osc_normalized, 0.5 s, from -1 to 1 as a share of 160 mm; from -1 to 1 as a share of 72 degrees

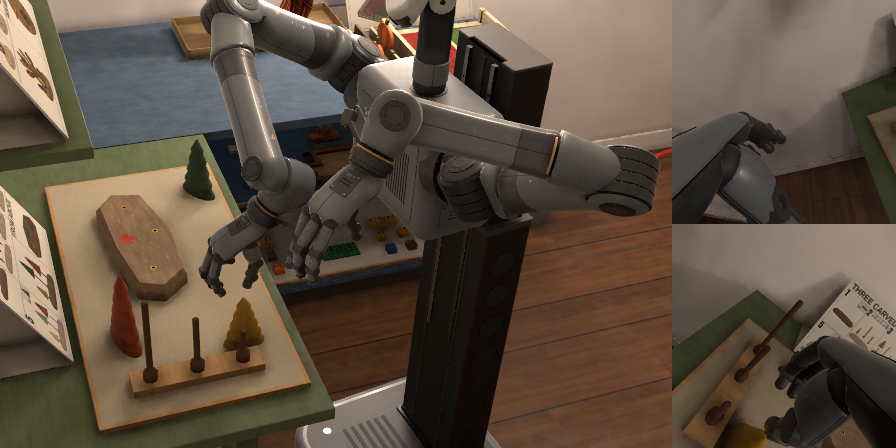R 461 63 172, -1 0 -100, 99 -15 -1, 32, tips 17 23 123, 26 71 124, 6 71 124, -13 40 67. L 416 315 417, 0 0 -100, -96 -27 0, 96, tips 17 13 122, 29 -106 123, 6 -107 125, -18 -107 121. Camera 964 1304 1297, -40 -70 -59, -89 46 5

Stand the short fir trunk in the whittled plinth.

[-0.036, 0.226, -0.136, 0.005, -0.004, 0.384, 0.33, 0.000, 0.000, 0.000, 0.000, 0.000, 0.000, 0.000, 0.000, 0.000, 0.000, 0.000, 0.000, 0.000, 0.000, 0.000, 0.000, 0.000, 0.000, -1.00, 0.000, 0.000, 0.000, 0.000, 0.000, 0.000, 0.000, 0.000, 0.000, 0.000, 0.000, 0.000]
